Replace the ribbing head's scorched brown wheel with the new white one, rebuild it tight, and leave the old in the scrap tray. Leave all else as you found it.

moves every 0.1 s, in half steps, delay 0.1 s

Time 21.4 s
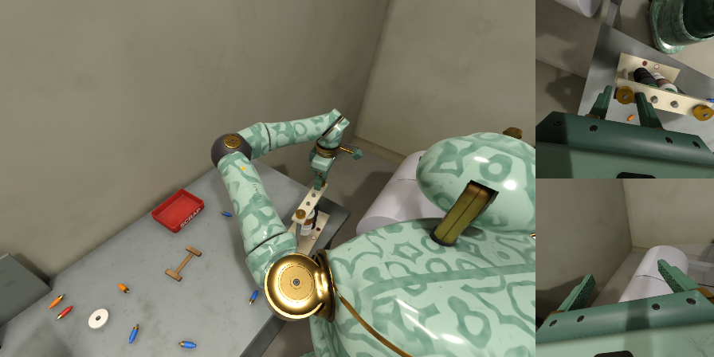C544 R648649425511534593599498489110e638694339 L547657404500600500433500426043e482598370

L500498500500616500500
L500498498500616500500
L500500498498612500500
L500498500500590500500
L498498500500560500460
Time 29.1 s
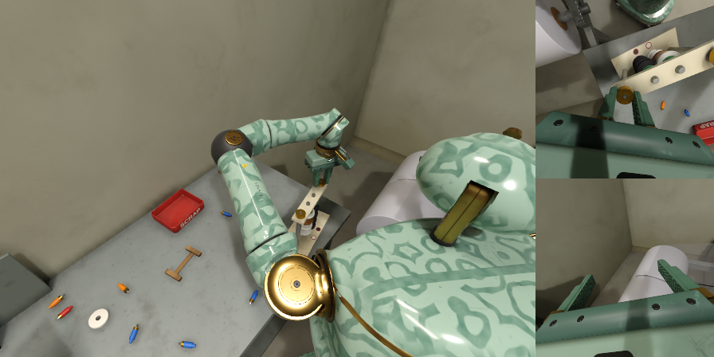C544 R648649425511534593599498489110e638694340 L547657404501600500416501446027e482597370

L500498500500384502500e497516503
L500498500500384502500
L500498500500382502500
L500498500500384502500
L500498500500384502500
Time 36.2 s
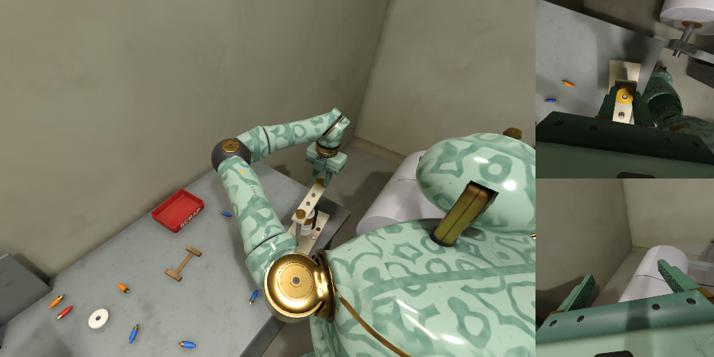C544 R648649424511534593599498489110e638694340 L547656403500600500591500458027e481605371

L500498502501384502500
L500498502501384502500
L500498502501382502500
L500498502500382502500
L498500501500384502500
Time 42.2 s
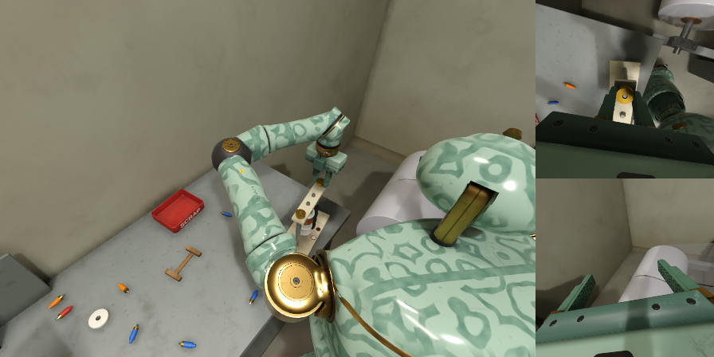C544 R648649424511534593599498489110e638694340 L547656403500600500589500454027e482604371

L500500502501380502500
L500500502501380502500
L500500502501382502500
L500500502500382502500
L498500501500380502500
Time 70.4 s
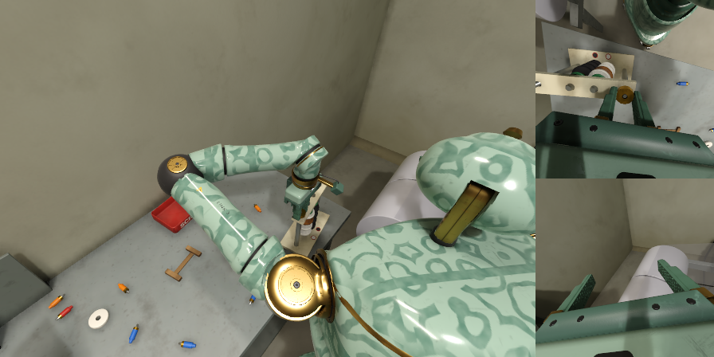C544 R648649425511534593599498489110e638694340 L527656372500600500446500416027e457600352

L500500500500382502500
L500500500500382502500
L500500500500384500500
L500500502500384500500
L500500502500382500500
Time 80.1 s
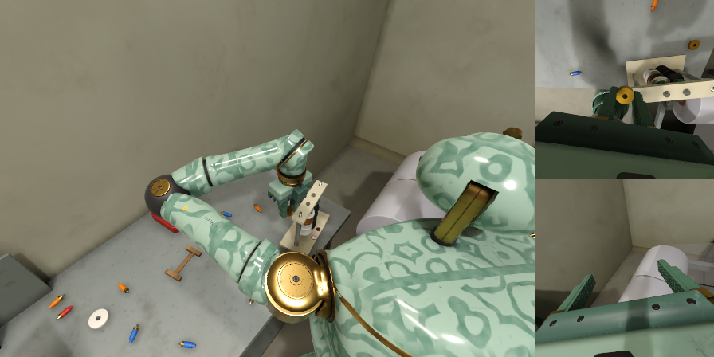C544 R648649425511534593599498489110e638694340 L517651369500600500584500555027e450608346

L470506489500610500500
L470524489500604500500e478498462
L472544489500596500500
L478572490500576500500
L485598492500552500500
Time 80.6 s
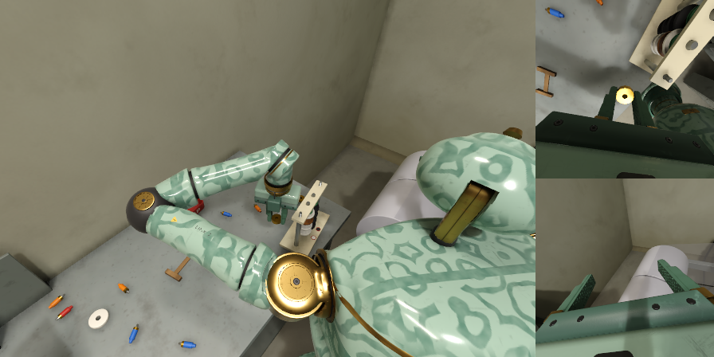C544 R648649425511534593599498489110e638694340 L509658366500600500594500465027e444608336

L493614496500528500500
L497618497502512500500
L499612498
L499600498
L500576498
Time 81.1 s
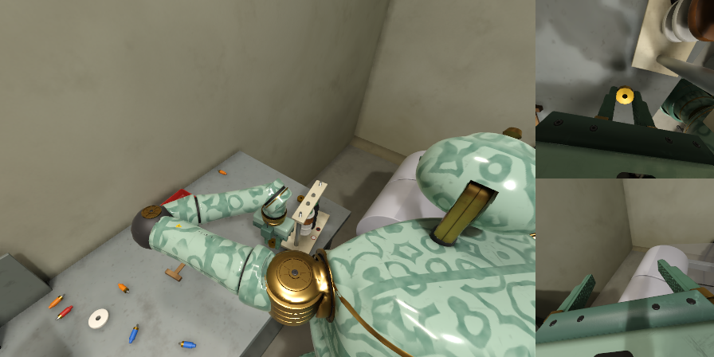C544 R648649425511534593599498489110e638694340 L508690366500600499585500448027e443623335

L500550498
L500530500
L500518500
hold
hold
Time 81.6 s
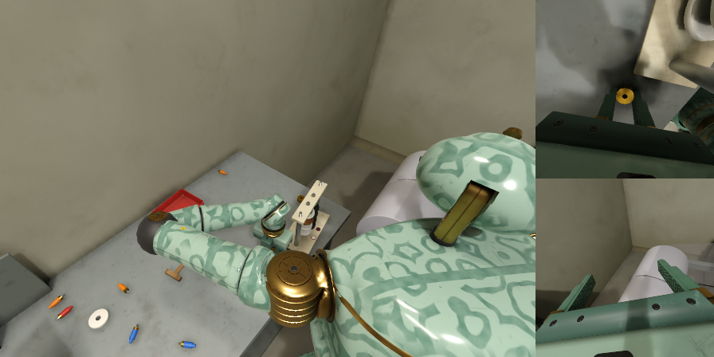C544 R648649425511534593599498489110e638694340 L508698366500600500586500448027e443627335

hold
L500504500500502500517
hold
hold
L502498499
L502484499
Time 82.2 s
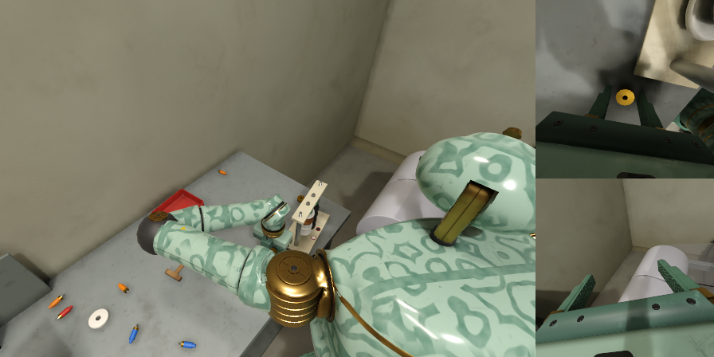C544 R648649425511534593599498489110e638694340 L508698366500600500585500448044e444627336

L500458500e497476497
L500428500e495462495
L502402500e495454495
L502388500498498500500e497450495
L502382500
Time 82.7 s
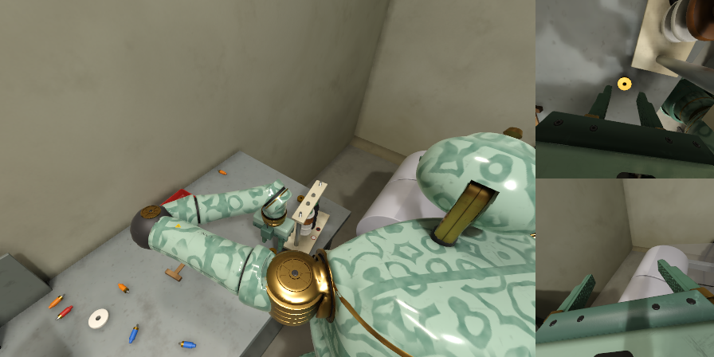C544 R648649425511534593599498489110e638694340 L508679366500600500585500448044e443618334

L511382507498500500509
L526388519
L548406538
L569432556
L583460565500500500500
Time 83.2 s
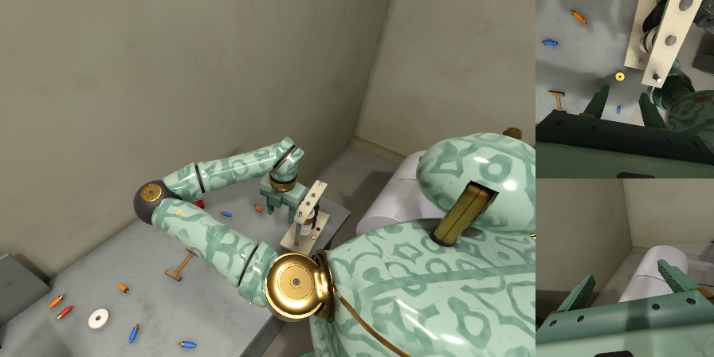C544 R648649425511534593599498489110e638694340 L517653373500600500585500448053e450605345

L589480567
L580492560
L563498548
L542500531
L526500519
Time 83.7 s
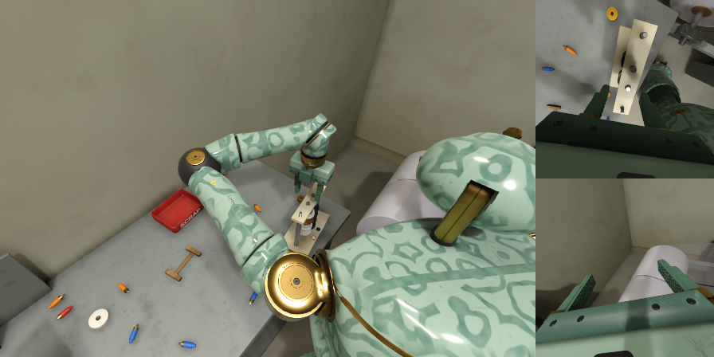C544 R648649425511534593599498489110e638694340 L535650386500600499585500448053e467602362

L514500512
L507500506
hold
hold
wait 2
L500520498
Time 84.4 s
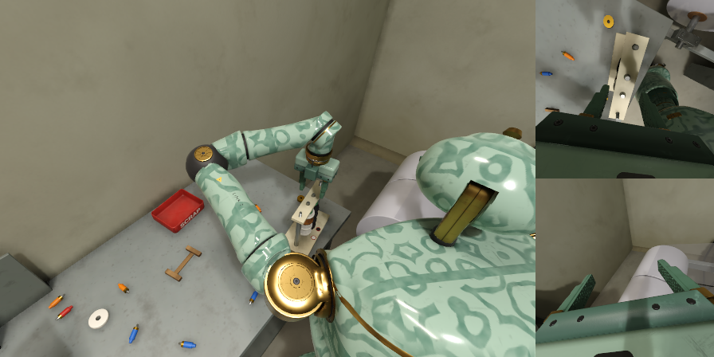C544 R648649425511534593599498489110e638694340 L537650388500600500585500448053e469602363

L500542498
L500544500
L500534500
L500522498
L500514498
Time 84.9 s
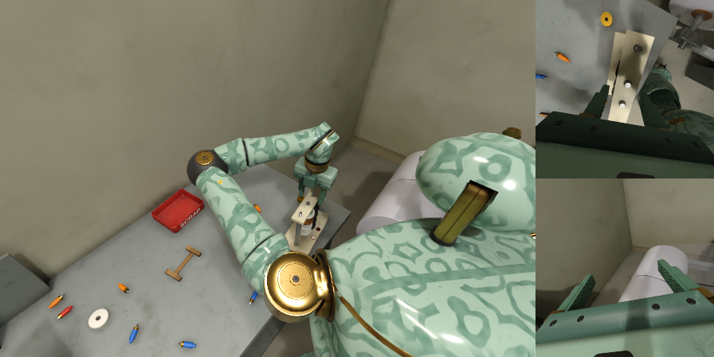C544 R648649425511534593599498489110e638694340 L537659388500600500585500448053e468607364

hold
hold
L500498498500502500460
L500500498500502500460
L500500498500500500462
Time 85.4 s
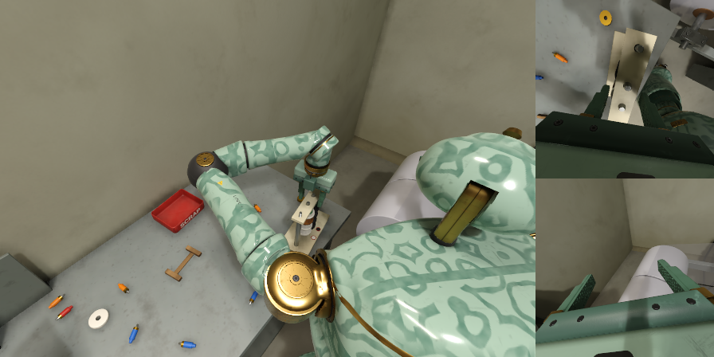C544 R648649425511534593599498489110e638694340 L537660388500600500585500448038e468608364

hold
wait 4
L500480500
L500462500
L500448500
L500452498
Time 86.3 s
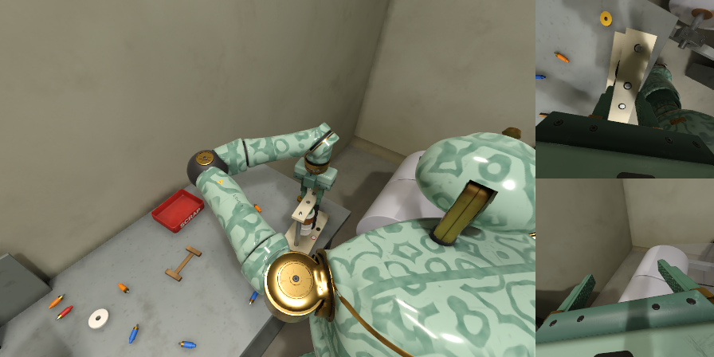C544 R648649425511534593599498489110e638694340 L537656388500600500585500448038e469604364

L502466499
hold
L500494500
hold
L495496497500498500500
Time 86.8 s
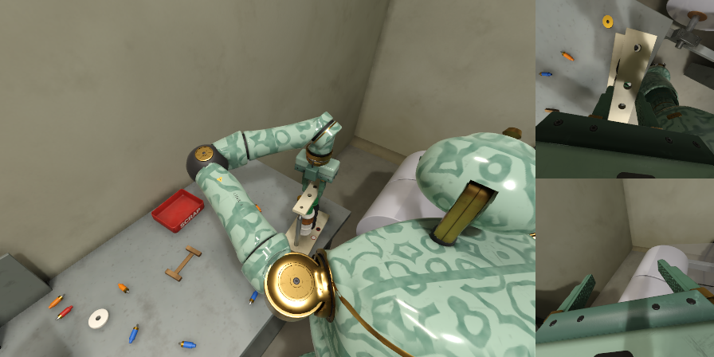C544 R648649425511534593599498489110e638694340 L537651388500600500585500448038e469602363

L472496489500488500500
L441498482500474500500
L408506474500460500500
L387516467500452502500
L381532463500450502500
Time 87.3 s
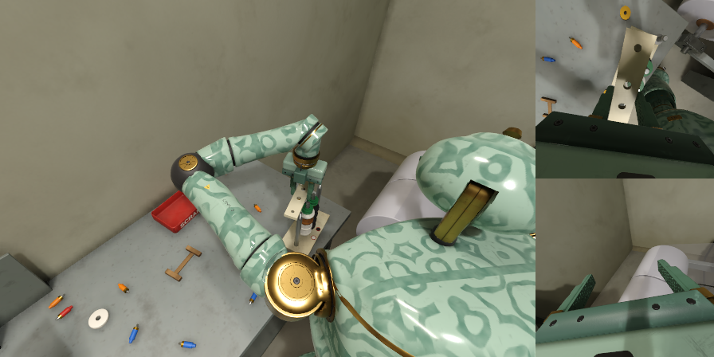C544 R648649425511534593599498489110e638694340 L522652384501600500595500468038e454605351

L387548467500452502500
L393564468500454502500
L400578470498456501500
L414592473498462501500
L429600477500470502500
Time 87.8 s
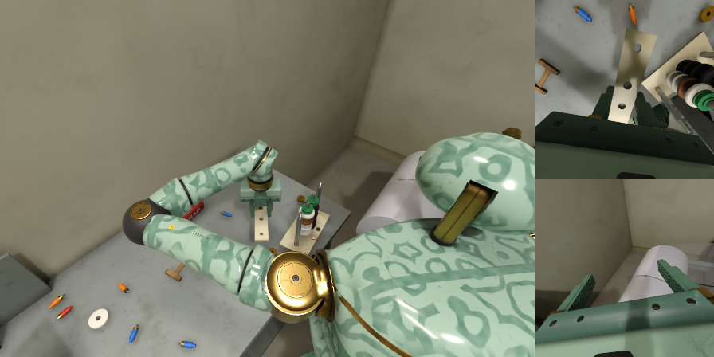C544 R648649425511534593599498489110e638694340 L494669377500600500600500509038e439617326

L449606482500478502500
L466606488500486500500
L483586492
L495558495e501512502
L500532498e504504509
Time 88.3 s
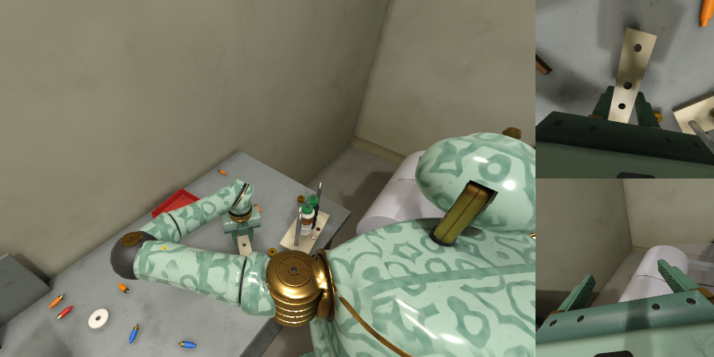C544 R648649425511534593599498489110e638694340 L484695374500600500597500524038e438624320

L502518500
hold
hold
L500502498500500502515
hold
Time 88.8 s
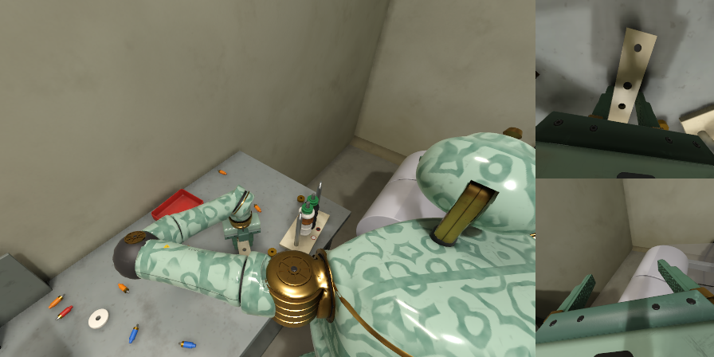C544 R648649425511534593599498489110e638694340 L484698374501600500597499523038e438625321

hold
hold
L500494500
L502470500
L506442501
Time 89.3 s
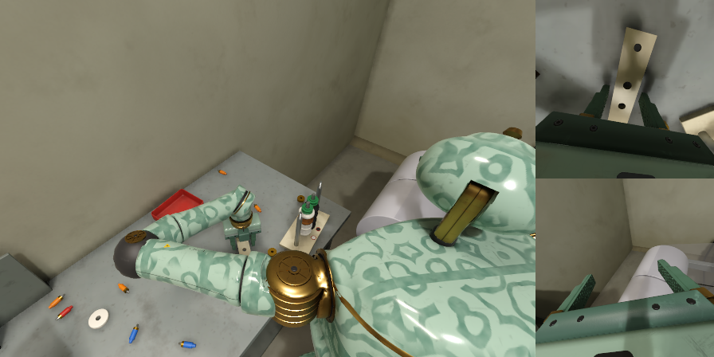C544 R648649425511534593599498489110e638694340 L484698374500600500597500523053e438625321

L519412507500506500500
L536396513500516500500
L561398521500526500500
L580408527498532500500e528458579
L593418533498536500500
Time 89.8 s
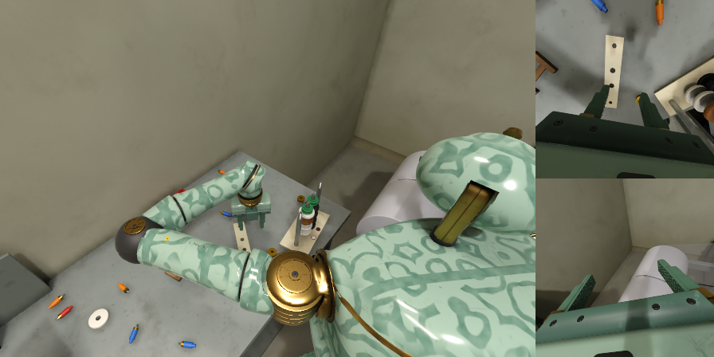C544 R648649425511534593599498489110e638694340 L496672378500600500600500507053e441616330

L599424534500540498500
L603430533500542498500
L603436533500542500500
L607450536500544500500
L607464536500544498500
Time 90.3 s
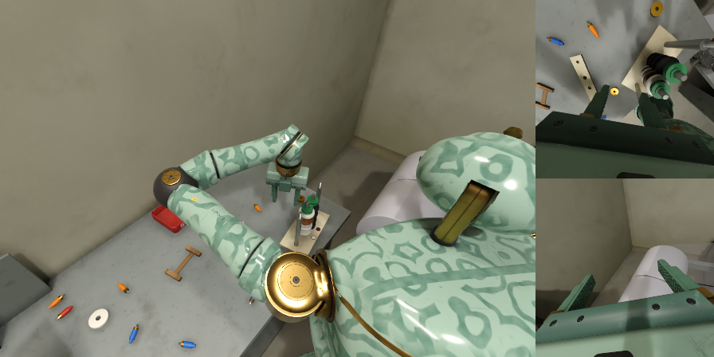C544 R648649425511534593599498489110e638693339 L523655387499600500595501469053e458605355

L591480530500536498500
L569492523500528498500
L544500515500518498500
L525502508500510498500
L511500505
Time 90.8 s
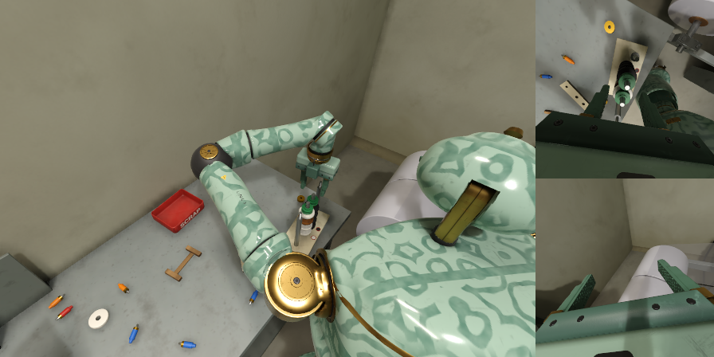C544 R648649425511534593599498489110e638693339 L539652392500600500586500448053e472602365

hold
hold
hold
hold
L500528498
L500556498500502500500
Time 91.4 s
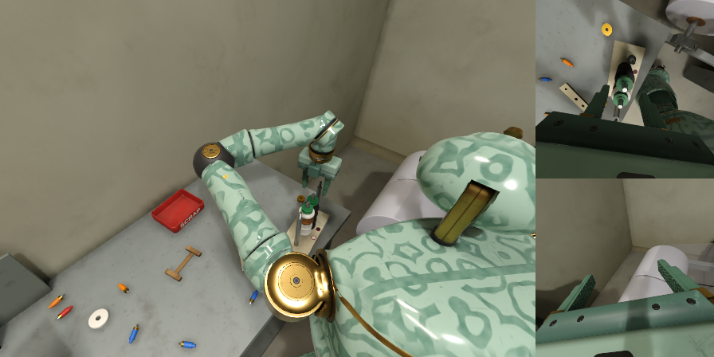C544 R648649425511534593599498489110e638693339 L540654392500600500585500448053e472603366

L500560498
L498548500502500500500
L499532498
L500518498
L500508498
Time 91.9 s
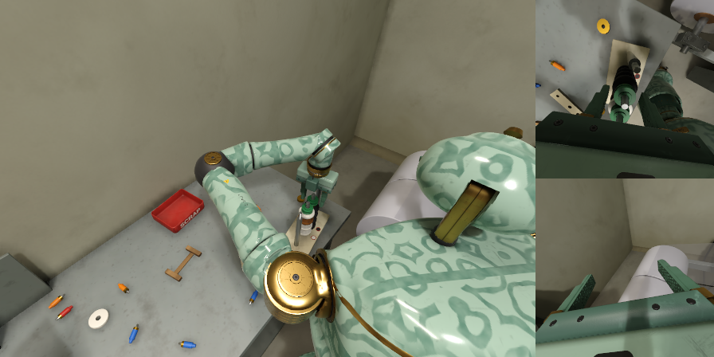C544 R648649425511534593599498489110e638693339 L540665392500600500585500448053e472610367

hold
hold
L500498500500500500460
L500498500500500500460
L500498500500500500460
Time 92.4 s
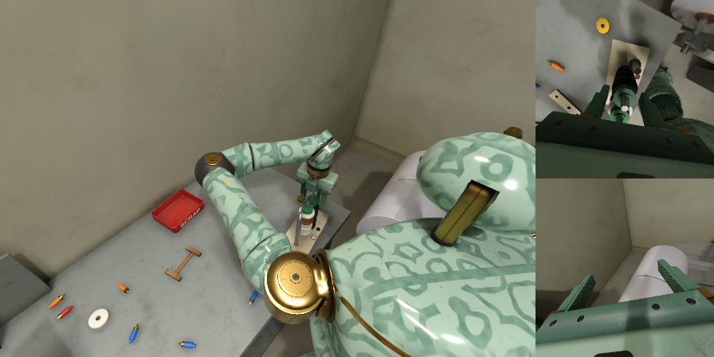C544 R648649425511534593599498489110e638693339 L540666392500600500585500448035e472610367

L500500500500500500490
L500500498500500500490
L500500498500500500490
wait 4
L500472500
L500444500
L500434498
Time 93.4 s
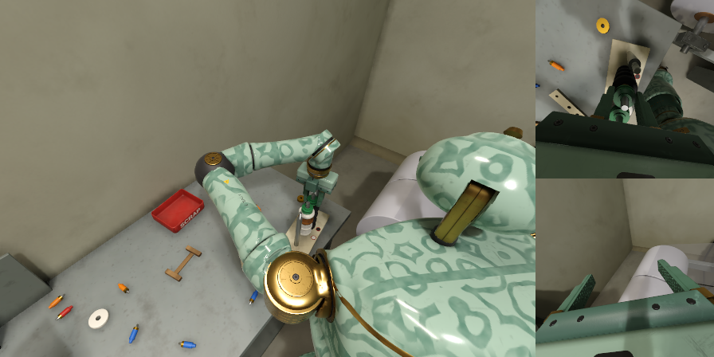C544 R648649425511534593599498489110e638694339 L540664392500600500585500448035e472609367

L500444498
L500466500
L500486500
hold
hold
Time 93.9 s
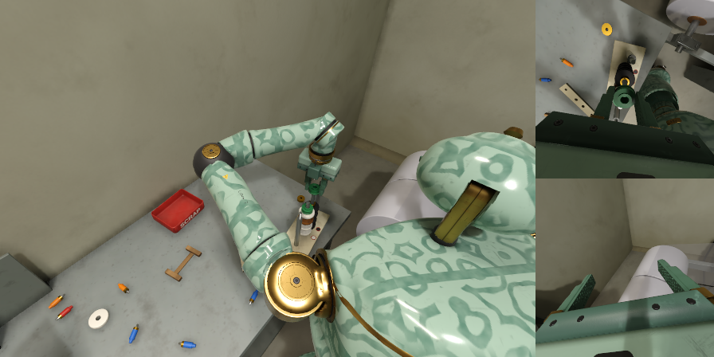C544 R648649425511534593599498489110e638693339 L540653392500600500585500448035e472602366

L497478503
L491462512
L478478530
L466512545
L456546563
